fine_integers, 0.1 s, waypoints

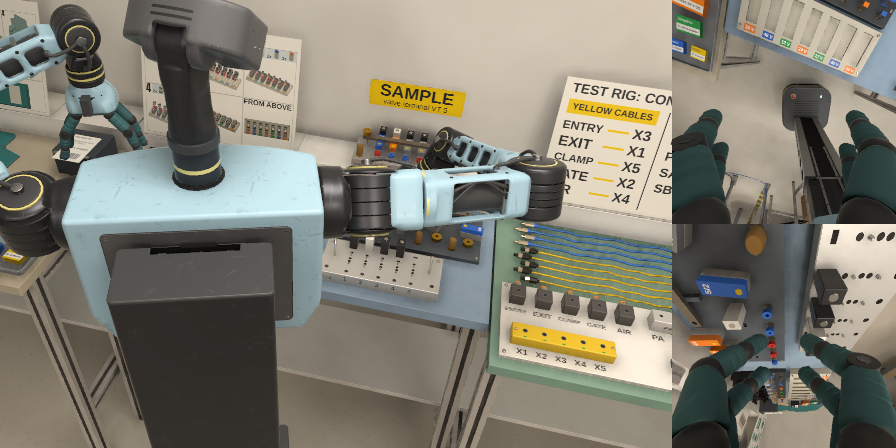R 424 -368 106, 16 47 -87, -94 34 0, 29, tips 19 -23 131, 19 23 131, -19 23 131, -19 -23 131. L 361 203 341, 0 0 -100, 0 -100 0, 112, tips 19 66 131, 19 -66 131, -19 -66 131, -19 66 131. Base. Camera -620 -89 992, 75 -11 -66, -11 -99 4
42423,-36809,10607,-15483,21963,4165,2930,1865,-2279,13110,1857,2271,13109,-1857,2251,13068,-1857,-2253,13097,36134,20342,34128,-31398,-4,-2,11170,1858,6611,13104,1857,-6612,13102,-1857,-6611,13102,-1857,6614,13101,0,0,0

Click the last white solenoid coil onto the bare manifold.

49593,-35989,8645,-15343,22000,4168,3112,1866,-2338,13066,1857,2373,13109,-1857,2193,13064,-1857,-2300,13090,36133,20333,34123,-31406,-4,2,11170,1858,6611,13104,1857,-6612,13102,-1857,-6611,13102,-1857,6615,13101,38,24,0
